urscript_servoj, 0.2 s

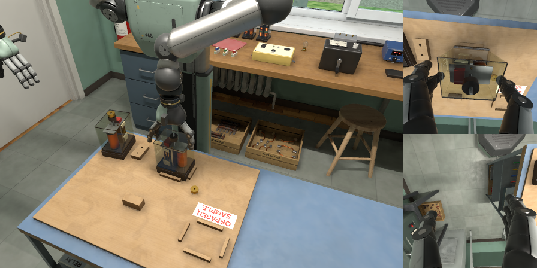R joints -28 133 25 104 -70 34 40, 495 -405 269, 0 0 -100, 0 100 0, 126, tips 0 -75 145, 23 74 147, 0 74 147, -23 74 147. L joints 122 39 -126 120 -65 14 76, 462 205 147, 0 0 -100, -1 100 0, 102, tips 0 62 146, 23 -77 145, 0 -57 147, -23 -77 145. Torso joints 731. Base. Camera 1070 558 755, -71 -30 -64, -38 92 0
servoj([-0.4858, 2.3280, 0.4396, 1.8099, -1.2149, 0.5882, 0.7003]) # right
rq_move(0) # right
set_thumb([0.000, -0.075, 0.145]) # right
set_index([0.023, 0.074, 0.147]) # right
set_middle([0.000, 0.074, 0.147]) # right
set_ring([-0.023, 0.074, 0.147]) # right
servoj([2.1331, 0.6861, -2.2004, 2.0969, -1.1387, 0.2403, 1.3338]) # left
rq_move(50) # left
set_thumb([0.000, 0.062, 0.146]) # left
set_index([0.023, -0.077, 0.145]) # left
set_middle([0.000, -0.057, 0.147]) # left
set_ring([-0.023, -0.077, 0.145]) # left
set_torso([0.731])
set_base([0.000, 0.000, 0.0000])

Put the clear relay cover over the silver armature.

servoj([-0.4865, 2.3294, 0.4399, 1.8083, -1.2151, 0.5896, 0.6998]) # right
servoj([2.1288, 0.6885, -2.2029, 2.0957, -1.1345, 0.2377, 1.3302]) # left
rq_move(76) # left
set_thumb([0.000, 0.061, 0.146]) # left
set_middle([0.000, -0.057, 0.148]) # left
set_ring([-0.023, -0.078, 0.145]) # left
set_base([0.000, 0.000, 0.0001])
